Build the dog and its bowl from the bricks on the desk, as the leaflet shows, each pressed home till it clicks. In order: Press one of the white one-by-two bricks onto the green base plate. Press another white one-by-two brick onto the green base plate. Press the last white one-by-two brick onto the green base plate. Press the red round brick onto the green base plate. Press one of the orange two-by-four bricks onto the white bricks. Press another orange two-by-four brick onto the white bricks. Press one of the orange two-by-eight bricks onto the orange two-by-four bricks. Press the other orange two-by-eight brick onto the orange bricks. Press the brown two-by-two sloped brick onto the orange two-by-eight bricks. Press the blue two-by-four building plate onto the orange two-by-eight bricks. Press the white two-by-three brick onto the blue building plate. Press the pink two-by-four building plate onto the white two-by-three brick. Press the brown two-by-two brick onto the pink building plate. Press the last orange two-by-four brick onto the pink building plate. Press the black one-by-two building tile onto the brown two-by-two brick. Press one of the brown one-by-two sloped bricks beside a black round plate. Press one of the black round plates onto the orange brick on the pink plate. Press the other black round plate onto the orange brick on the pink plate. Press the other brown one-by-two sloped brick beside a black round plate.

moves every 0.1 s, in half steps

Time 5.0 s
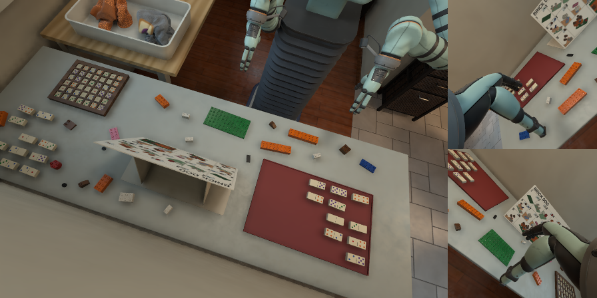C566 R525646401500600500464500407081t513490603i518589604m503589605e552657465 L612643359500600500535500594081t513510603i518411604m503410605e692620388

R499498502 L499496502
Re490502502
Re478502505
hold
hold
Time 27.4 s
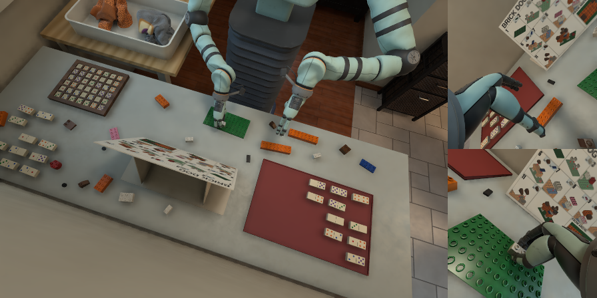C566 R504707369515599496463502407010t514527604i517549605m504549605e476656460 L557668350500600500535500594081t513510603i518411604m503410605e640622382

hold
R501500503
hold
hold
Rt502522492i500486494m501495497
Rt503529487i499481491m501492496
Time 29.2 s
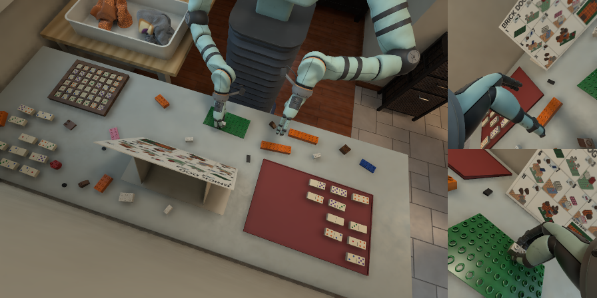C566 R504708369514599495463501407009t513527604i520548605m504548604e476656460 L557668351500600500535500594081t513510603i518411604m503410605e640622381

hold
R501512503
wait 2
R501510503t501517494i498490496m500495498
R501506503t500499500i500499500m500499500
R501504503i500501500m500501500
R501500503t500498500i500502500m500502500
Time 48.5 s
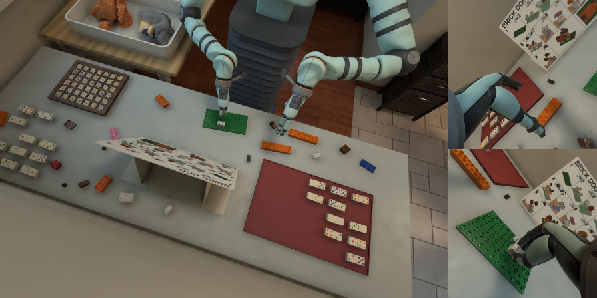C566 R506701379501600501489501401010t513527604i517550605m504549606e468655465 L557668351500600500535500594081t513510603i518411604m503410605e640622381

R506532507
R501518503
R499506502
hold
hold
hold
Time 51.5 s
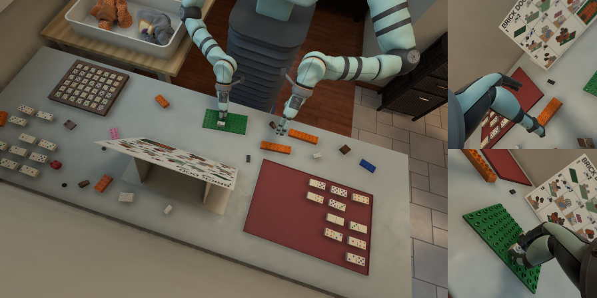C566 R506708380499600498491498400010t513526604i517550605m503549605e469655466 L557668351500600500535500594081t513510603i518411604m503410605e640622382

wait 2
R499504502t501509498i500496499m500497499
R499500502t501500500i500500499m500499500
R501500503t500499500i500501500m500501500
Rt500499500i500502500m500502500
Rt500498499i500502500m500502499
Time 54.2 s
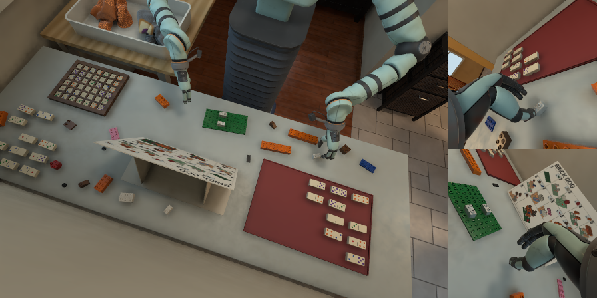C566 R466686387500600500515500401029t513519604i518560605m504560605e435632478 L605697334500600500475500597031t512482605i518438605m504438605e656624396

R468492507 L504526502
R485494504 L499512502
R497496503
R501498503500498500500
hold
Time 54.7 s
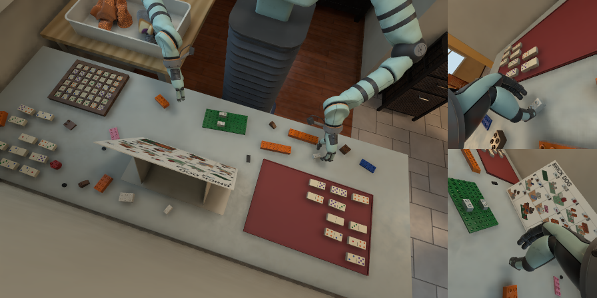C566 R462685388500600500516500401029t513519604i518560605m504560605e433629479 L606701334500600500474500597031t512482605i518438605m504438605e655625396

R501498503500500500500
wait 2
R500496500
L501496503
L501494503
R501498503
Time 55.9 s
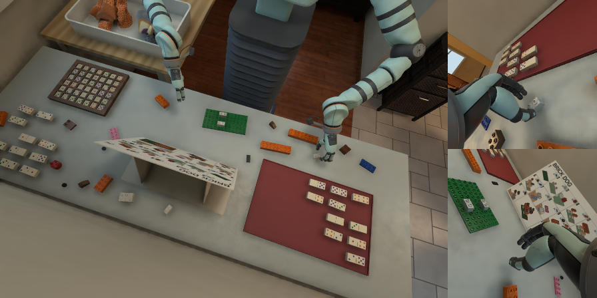C566 R462685388500600500516500401029t513519604i518560605m504560605e433629479 L605703334500600500474500597031t512482605i518438605m504438605e654626396

L498530499
L498526499
L499516502500500500500
hold
hold
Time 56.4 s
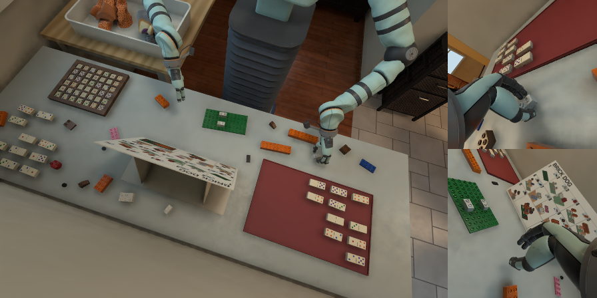C566 R462685388500600500516500401029t513519604i518560605m504560605e433629479 L605708334500600500474500597031t512482605i518438605m504438605e651629397

L502498501
hold
Lt500497500i500502500m500502500
Lt500494500i500505500m500504500
Lm500504500
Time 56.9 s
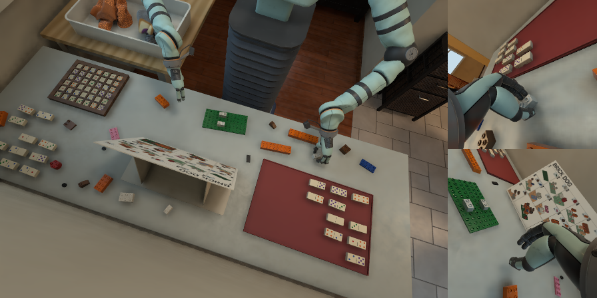C566 R462685388500600500516500401029t513519604i518560605m504560605e433629479 L605709334500600500474500597027t512480605i518440605m504440605e651629397

Lt500495500i500505500m500504500
Lt500496500i500505500m500504500
Lt500496500i500505500m500504500
Lt500496500i500505500m500504500
Lt500495500i500505500m500504500
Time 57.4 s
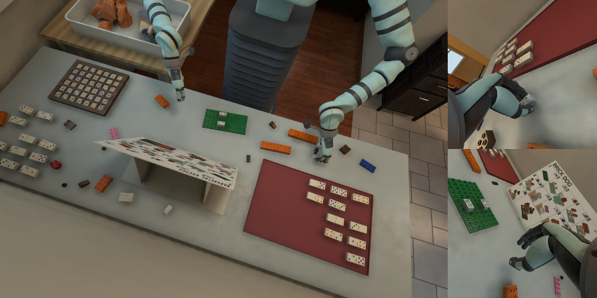C566 R462685388500600500516500401029t513519604i518560605m504560605e433629479 L605709334500600500474500597014t512474605i518448606m504447605e651629397

Lt501500500i500500499m500504500
Lt501497499i500502499m500501500
Lt501490497i500506498m500501499
Lt501483494i499510497m500503498
Lt501483494i499511497m500504498
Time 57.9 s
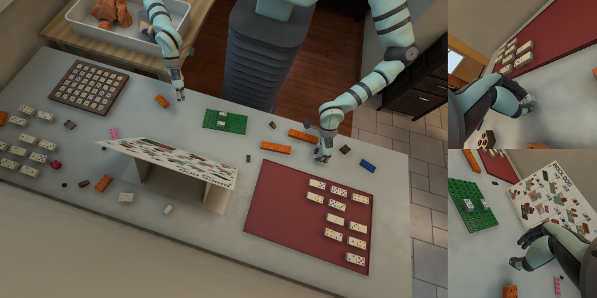C566 R462685388500600500516500401029t513519604i518560605m504560605e433629479 L605709334500600500474500597011t513472604i518449605m504448605e651629397

L499494502i499511496m500505498
L499486502
L501472503
L501450503
L495434502e519468491
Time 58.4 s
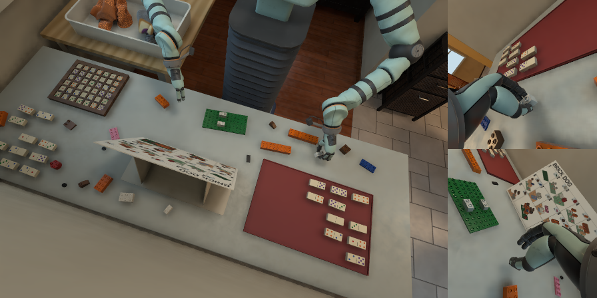C566 R462685388500600500516500401029t513519604i518560605m504560605e433629479 L605701334500600500474500597011t512472604i517449605m503448605e654627397

L471446511500504500500
L447466520502508501500
L428484527502512501500
L420494531500512500500
L417498532500512500500e459530488
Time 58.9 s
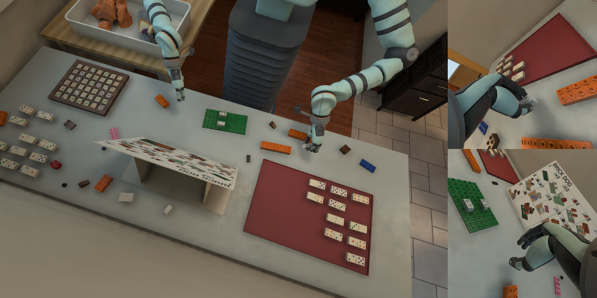C566 R462685388500600500516500401029t513519604i518560605m504560605e433629479 L590695339500600500482500598011t512472604i517449605m503448605e650628394

L417498532502512501500
L417496532502514501500
L417496532500514500500
L417496532500512500500e445526490
L418496531501512503500
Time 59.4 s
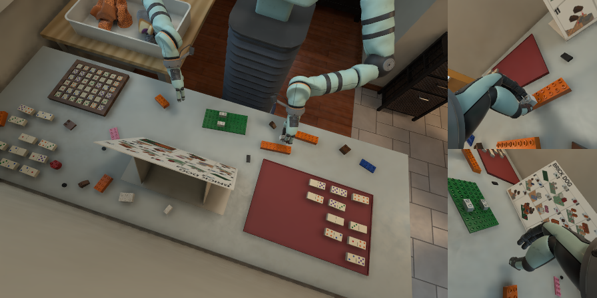C566 R461685388500600500516500401029t513519604i518560605m504560605e433629479 L564694349500600501495499600011t512472604i517449605m503448605e636637392

L418496531501512503500
L417496532500514500500
L419498533500514500500e437518493
L419496533502512501500
L419496533502512501500
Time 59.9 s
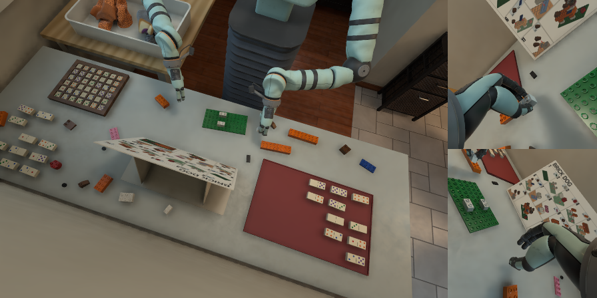C566 R461685388500600500516500401029t513519604i518560605m504560605e433629479 L541694358500600502507498600011t512472604i517449605m503448605e619643391

L419498533501514503500e433508498
L421500534499512502500
L427502530499512502500
L451524521e453500501
L477546512502504501500
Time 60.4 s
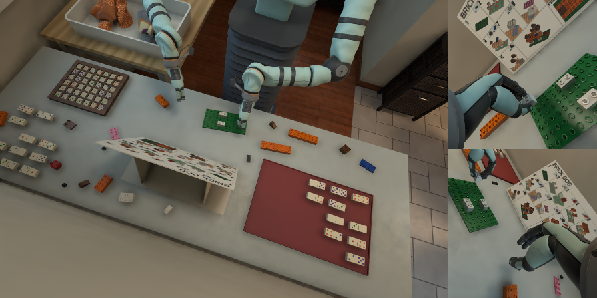C566 R461685388500600500516500401029t513519604i518560605m504560605e433629479 L524697365500600502516498599011t512472604i517449605m503448605e602644392

L494544504
L501528503
L504512502
hold
hold
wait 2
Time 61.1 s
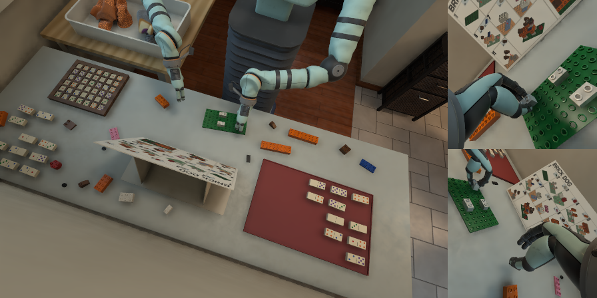C566 R461685388500600500516500401029t513519604i518560605m504560605e433629479 L523705365500600503517497598011t512472604i517449605m503448605e600645393

hold
hold
L504498500
hold
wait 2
L504498502496498500500
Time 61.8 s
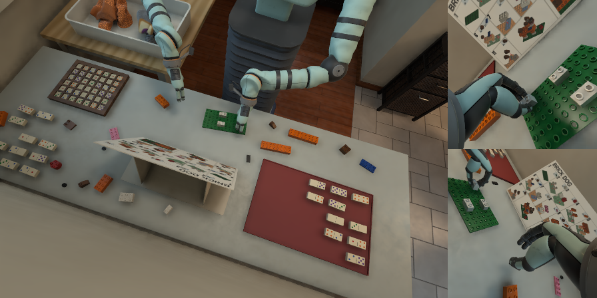C566 R461685388500600500516500401029t513519604i518560605m504560605e433629479 L523705365500600503517498599011t512472604i517449605m503448605e601645393

L504500502493496501500
L503500503491494500500
L503500503491494500500
hold
hold
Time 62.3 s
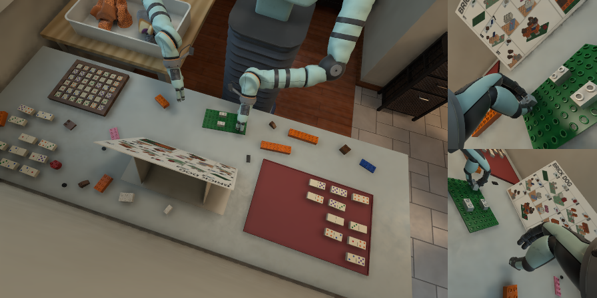C566 R461685388500600500516500401029t513519604i518560605m504560605e433629479 L523706365500600496513504599011t512472604i517449605m503448605e600647395

hold
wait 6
L502498501501500503500
hold
L502498501
L502500501
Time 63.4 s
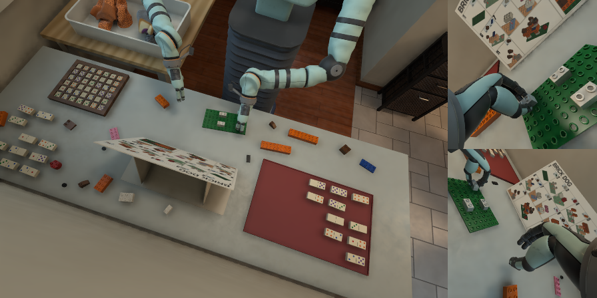C566 R461685388500600500516500401029t513519604i518560605m504560605e433629479 L523706365499600497513503599011t512472604i517449605m503448605e600646395

hold
L502500501
L502500501
L502500501
L502502501
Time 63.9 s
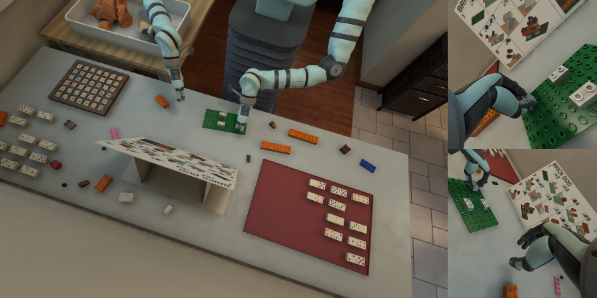C566 R461685388500600500516500401029t513519604i518560605m504560605e433629479 L523706365498600497513503599011t512472604i517449605m503448605e600646395

L502502501
L504504502
L504504502
L502504501
hold
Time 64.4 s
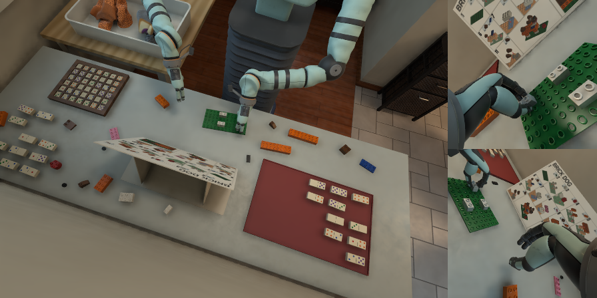C566 R461685388500600500516500401029t513519604i518560605m504560605e433629479 L523707365498600497513503599011t512472604i517449605m503448605e600647395

L502504501
hold
L504506502
hold
L502508501
Lt502485495m500506498
L504508502
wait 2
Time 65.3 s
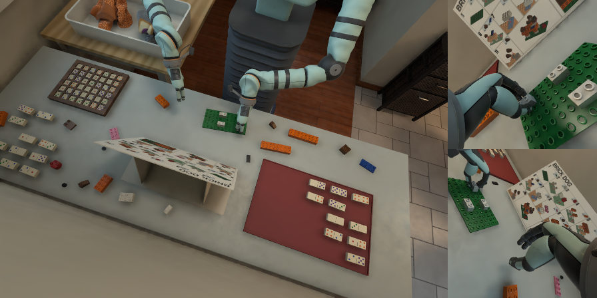C566 R461685388500600500516500401029t513519604i518560605m504560605e433629479 L523707365498600497513504599010t511472604i517449605m503448604e600647395

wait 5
L504504502t502491497i500506498m500503498
L504498502t500498500i500501500m500501500
Lt500501500i500499500m500499500
L502498501t500501500i500499500m500499500
Lt500502500i500498500m500498500
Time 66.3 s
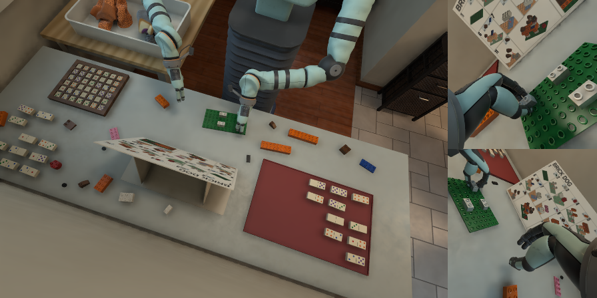C566 R461685388500600500516500401029t513519604i518560605m504560605e433629479 L523707365499600497513503599014t511474604i517447605m503447605e600647395

L504496502t500502500i500498500m500497500
Lt501506500i500495500m500495500
hold
hold
Li500498500
L501496503m501500501
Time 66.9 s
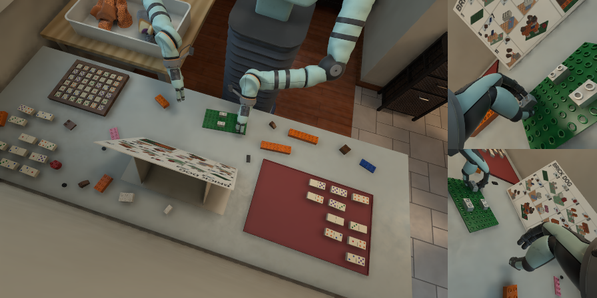C566 R461685388500600500516500401029t513519604i518560605m504560605e433629479 L523707365499600497513503599025t512480604i517442605m503442605e600647395

L501486503e499496493
L502472501
L502452501
L506432501
L528432497501506498500e533490485
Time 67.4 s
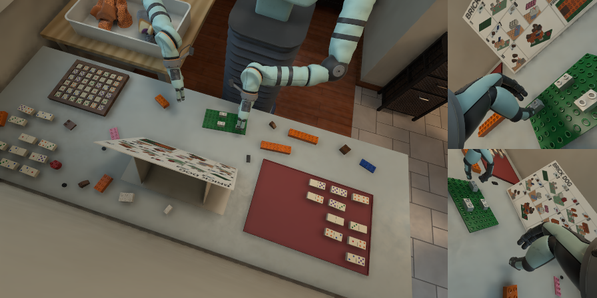C566 R461685388500600500516500401029t513519604i518560605m504560605e433629479 L523697365498600497513503599026t512480604i517441605m504442606e602646394

L549440494501512498500
L566448491501514498500
L576452488501516498500e585470477
L580456488503518499500
L579456486503518499500
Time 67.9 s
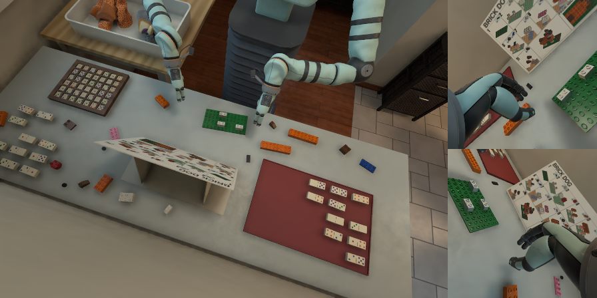C566 R461685388500600500516500401029t513519604i518560605m504560605e433629479 L541683362499600498527502596026t512480604i517441605m504442606e623639388

L579456486501516498500
L578456487501518498500e585438488
L577456489503518499500
L577456489503518499500
L575456490501516498500
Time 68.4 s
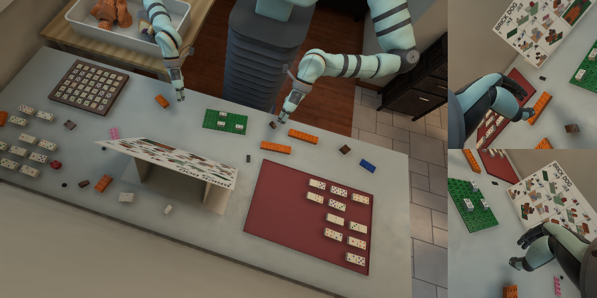C566 R461685388500600500516500401029t513519604i518560605m504560605e433629479 L561671358499600499543501590026t512480604i517441605m504442606e647622386

L570460492501514498500
L551470495503512499500
L530482496
L514490498501502498500
hold
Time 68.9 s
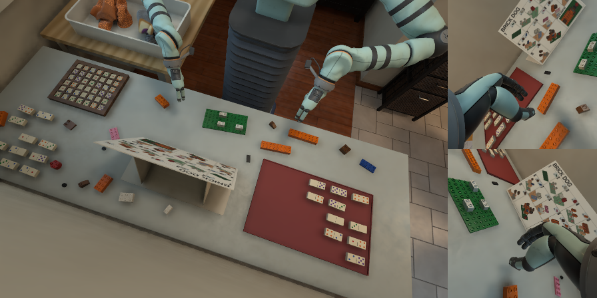C566 R462685388500600500516500401029t513519604i518560605m504560605e433629479 L573665357500600500550500586026t512480604i517441605m504442606e658610389

hold
hold
L501498503
hold
L501500503
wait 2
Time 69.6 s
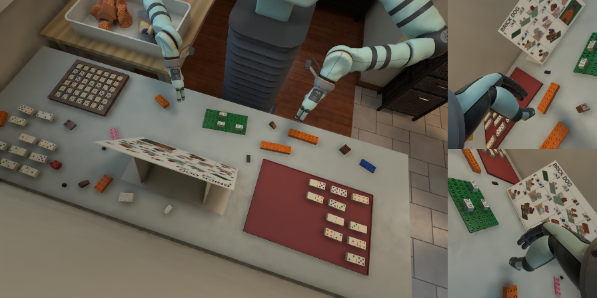C566 R462685388500600500516500401029t513519604i518560605m504560605e433629479 L573665357501600500551500586026t512480604i517441605m504442606e658610389

hold
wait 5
B502498500
B507491502
L497498501 B515480504
B523469505
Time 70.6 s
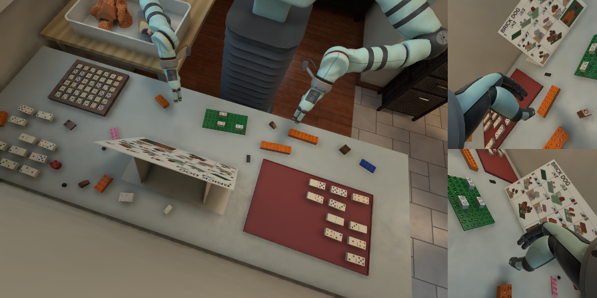C566 R457684386499600500517500401029t513519604i518560605m504560605e427629477 L569665355500600500550501587026t512480604i517441605m504442606e653610388

B530461507
B535456508
B536453508
B536453508
B534456508
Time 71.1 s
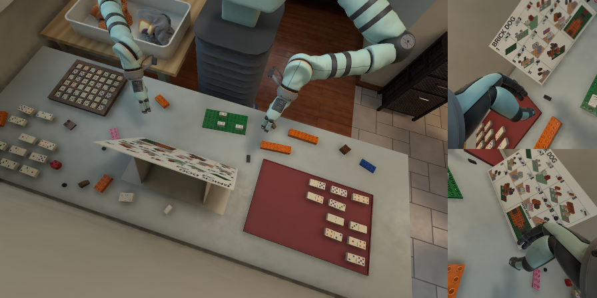C566 R427685373500600500520500402029t513519604i518560605m504560605e398629464 L540665345501600500547500588026t512480604i517441605m504442606e626610382

B529462507
B523470506
B516480504
hold
hold
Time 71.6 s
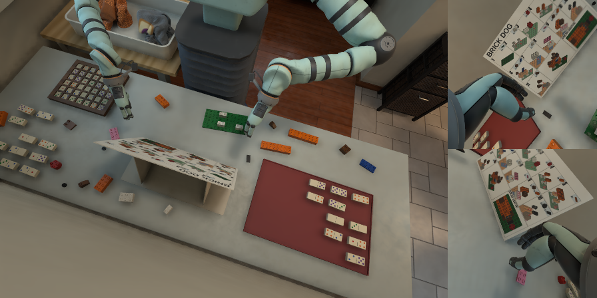C566 R414686366501600500522500402029t513519604i518560605m504560605e382629456 L527665341501600500546499589026t512480604i517441605m504442606e612610378

hold
hold
hold
hold
hold
